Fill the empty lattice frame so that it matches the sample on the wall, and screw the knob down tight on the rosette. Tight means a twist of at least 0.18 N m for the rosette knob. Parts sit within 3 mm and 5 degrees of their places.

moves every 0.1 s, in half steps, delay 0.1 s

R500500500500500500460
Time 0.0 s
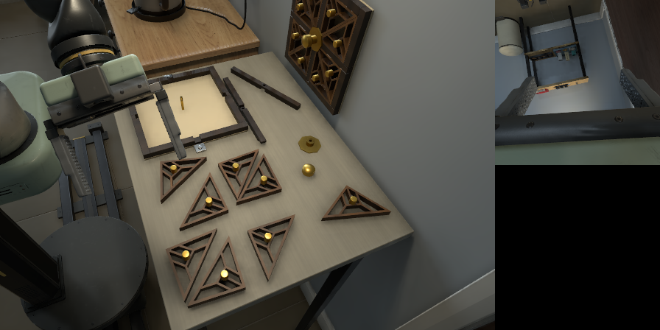C552 R469589312538561430592486537110e377497367

R504504511504500501460
R509512529509500506460
R515520550514498510460
R522528567516498509467
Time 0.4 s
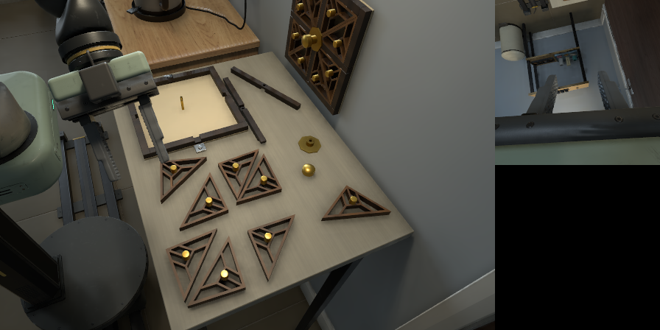C552 R470591317536566434592487537037e378497366

R527532578516500511500
R530536586518500511500
R531536592518498511500
R529536592518498511500
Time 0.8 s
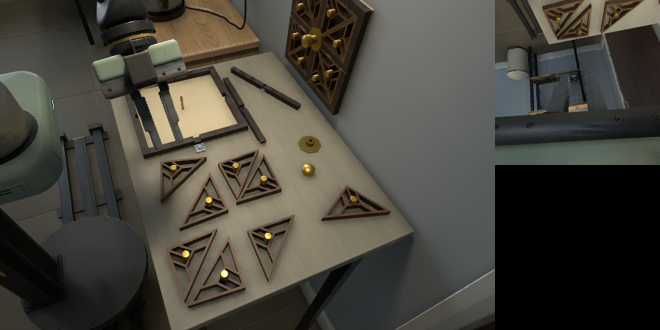C552 R476598335531576443593490536019e386497367

R531538590518498511500
R531538590518498511500
R529538592518498511500
R529538590518498511500
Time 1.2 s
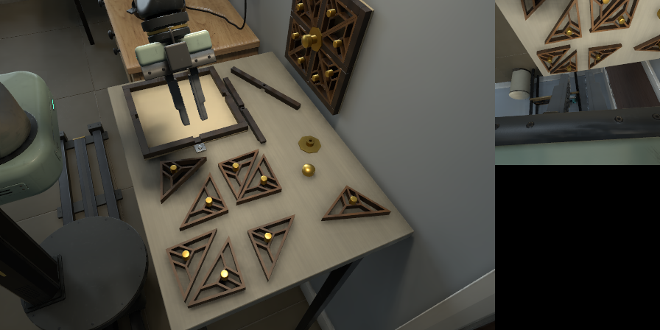C552 R482605353525585453593492536019e398499368

R529540590520498511500
R528540588520498511500
R528540588518498509500
R530542588518498509500
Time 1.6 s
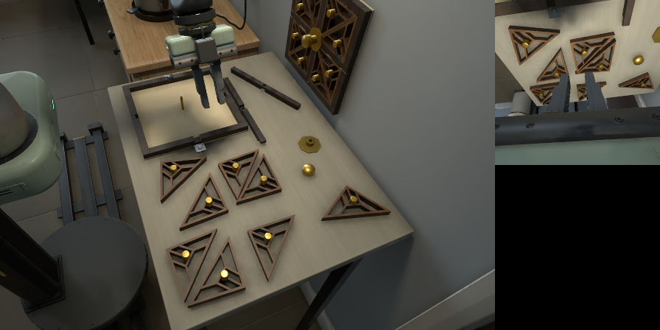C552 R489615375517593467593496536019e411502371

R530544588518498511500
R528544588520498511500
R526546587520498509500
R526548585518498509500
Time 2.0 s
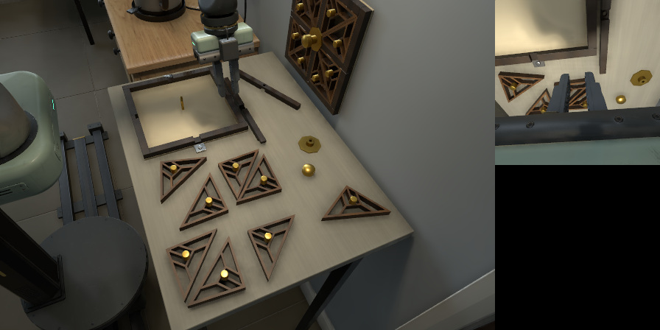C552 R496625395510598481593498537019e426509374

R525552579518498511500
R521552569520498509500
R515546550518498507500
R509540529513498506500
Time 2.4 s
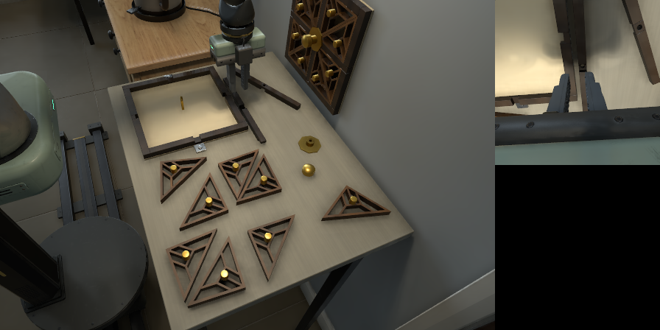C552 R500636412503600494592500538019e439519377

R504528513509500504500
hold
R500500500502500500500
hold
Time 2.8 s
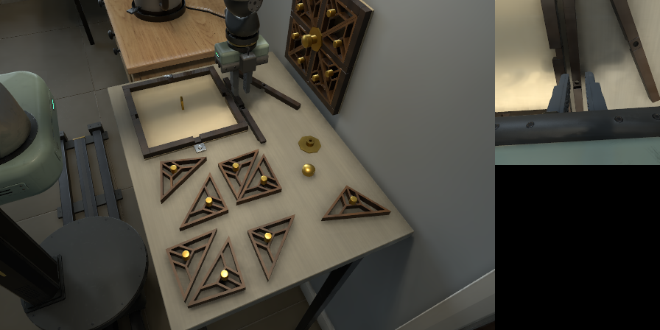C552 R501641414500600500592500539019e444523376

R500500500500500500481
R504506487
R510516466500502500500
R510524464
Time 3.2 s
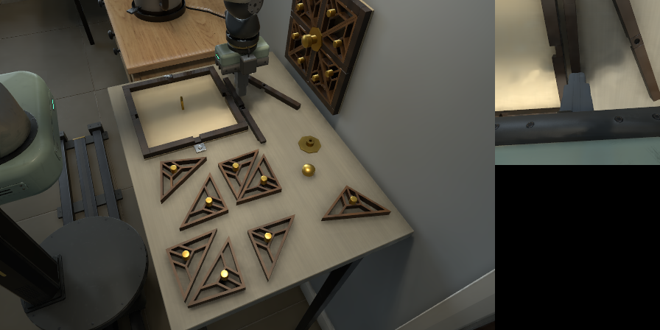C552 R502642412500600500592500539000e445523376

R503526483
R502522498
R500516500
R500510500
